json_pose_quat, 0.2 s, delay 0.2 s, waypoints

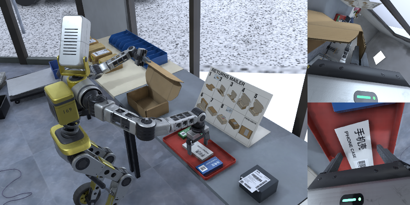R 430 -514 829, 0 0 -100, -100 -7 0, 104. L 547 113 1035, 0 -100 0, 39 0 92, 2. Base. Camera -350 -1436 1948, 42 71 -57, 83 -55 -7
{"right": {"position": [0.430, -0.514, 0.829], "rotation": [0.002, 0.731, -0.683, 0.001], "gripper": 0.104}, "left": {"position": [0.547, 0.113, 1.035], "rotation": [0.694, 0.692, 0.139, -0.142], "gripper": 0.002}, "base": [0.000, 0.000, 0.000]}

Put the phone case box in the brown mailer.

{"right": {"position": [0.432, -0.512, 0.817], "rotation": [0.001, 0.734, -0.679, -0.001]}, "left": {"position": [0.548, 0.114, 1.035], "gripper": 0.000}}
